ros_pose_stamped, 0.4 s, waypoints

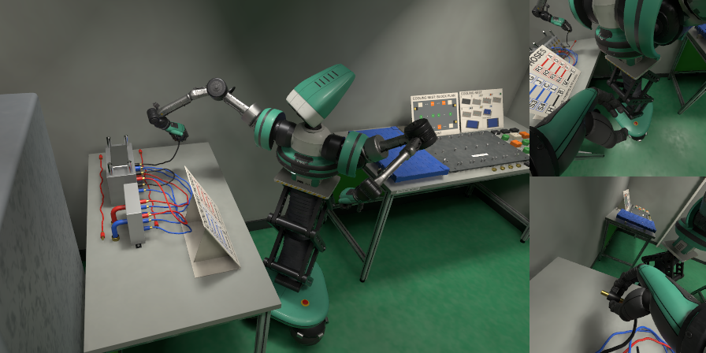R 100 -681 1074, -29 -17 -94, -66 75 7, 14, tips 15 33 124, 23 61 125, 6 62 125, -10 43 56, -22 42 51. L 254 291 1143, -35 20 -92, 32 94 9, 29, tips 15 -25 124, 24 -69 125, 7 -68 125, -10 -40 66, -21 -39 60. Base. Camera 1541 466 2093, -76 -34 -56, -45 89 8
right_pose: {position: {x: 0.1002, y: -0.6813, z: 1.0740}, orientation: {x: 0.355, y: -0.919, z: 0.026, w: 0.168}}
right_gripper: {position: 0.0136}
right_thumb: {thumb_x: 0.0154, thumb_y: 0.0329, thumb_z: 0.1240}
right_index: {index_x: 0.0231, index_y: 0.0613, index_z: 0.1253}
right_middle: {middle_x: 0.0065, middle_y: 0.0617, middle_z: 0.1246}
right_ring: {ring_x: -0.0099, ring_y: 0.0430, ring_z: 0.0555}
right_little: {little_x: -0.0217, little_y: 0.0415, little_z: 0.0505}
left_pose: {position: {x: 0.2539, y: 0.2906, z: 1.1427}, orientation: {x: -0.153, y: -0.967, z: -0.075, w: 0.192}}
left_gripper: {position: 0.0288}
left_thumb: {thumb_x: 0.0152, thumb_y: -0.0249, thumb_z: 0.1242}
left_index: {index_x: 0.0241, index_y: -0.0688, index_z: 0.1248}
left_middle: {middle_x: 0.0065, middle_y: -0.0684, middle_z: 0.1253}
left_ring: {ring_x: -0.0099, ring_y: -0.0401, ring_z: 0.0662}
left_little: {little_x: -0.0212, little_y: -0.0389, little_z: 0.0598}
base: {forward: 0.0000, left: 0.0000, turn_left: 0.000}

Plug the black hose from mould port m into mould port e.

right_pose: {position: {x: 0.1163, y: -0.7003, z: 1.0743}, orientation: {x: 0.497, y: -0.851, z: 0.053, w: 0.161}}
right_gripper: {position: 0.0002}
right_thumb: {thumb_x: 0.0163, thumb_y: 0.0453, thumb_z: 0.1203}
right_index: {index_x: 0.0221, index_y: 0.0542, index_z: 0.1232}
right_middle: {middle_x: 0.0061, middle_y: 0.0565, middle_z: 0.1225}
right_ring: {ring_x: -0.0100, ring_y: 0.0432, ring_z: 0.0552}
right_little: {little_x: -0.0213, little_y: 0.0415, little_z: 0.0506}
left_pose: {position: {x: 0.2536, y: 0.2906, z: 1.1428}, orientation: {x: -0.153, y: -0.967, z: -0.075, w: 0.192}}
left_gripper: {position: 0.0292}
left_thumb: {thumb_x: 0.0152, thumb_y: -0.0247, thumb_z: 0.1242}
left_index: {index_x: 0.0243, index_y: -0.0686, index_z: 0.1249}
left_middle: {middle_x: 0.0065, middle_y: -0.0691, middle_z: 0.1254}
left_ring: {ring_x: -0.0100, ring_y: -0.0401, ring_z: 0.0663}
left_little: {little_x: -0.0210, little_y: -0.0395, little_z: 0.0593}
base: {forward: 0.0001, left: -0.0001, turn_left: 0.000}
